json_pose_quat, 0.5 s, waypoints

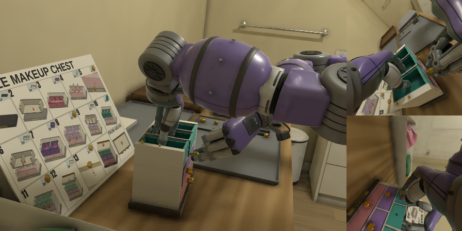R 607 180 134, 83 6 -55, -7 100 1, 3, tips 15 33 124, 16 57 126, 7 45 62, -10 43 56. L 688 158 137, 12 1 -99, -8 100 0, 24, tips 15 -27 124, 21 -66 125, 4 -66 125, -12 -67 122. Base. Camera 499 814 426, 24 -92 -32, -95 -28 9
{"right": {"position": [0.607, 0.180, 0.134], "rotation": [0.474, -0.027, 0.880, 0.019], "gripper": 0.003, "thumb": [0.015, 0.033, 0.124], "index": [0.016, 0.057, 0.126], "middle": [0.007, 0.045, 0.062], "ring": [-0.010, 0.043, 0.056]}, "left": {"position": [0.688, 0.158, 0.137], "rotation": [0.062, -0.039, 0.997, 0.002], "gripper": 0.024, "thumb": [0.015, -0.027, 0.124], "index": [0.021, -0.066, 0.125], "middle": [0.004, -0.066, 0.125], "ring": [-0.012, -0.067, 0.122]}, "base": [0.000, 0.000, 0.000]}

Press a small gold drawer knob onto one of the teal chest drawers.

{"right": {"position": [0.611, 0.181, 0.133], "gripper": 0.000, "thumb": [0.017, 0.045, 0.120], "index": [0.018, 0.044, 0.121], "middle": [0.006, 0.045, 0.063]}, "left": {"position": [0.688, 0.157, 0.138], "thumb": [0.015, -0.028, 0.124]}}
